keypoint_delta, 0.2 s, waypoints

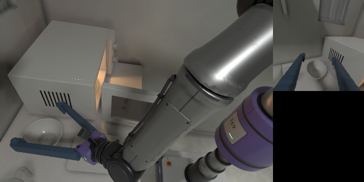R -276 603 333, -78 42 46, 50 0 86, 169. Camera 767, 11 74 67, 99 -14 0

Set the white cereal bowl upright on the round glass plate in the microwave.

R499501500
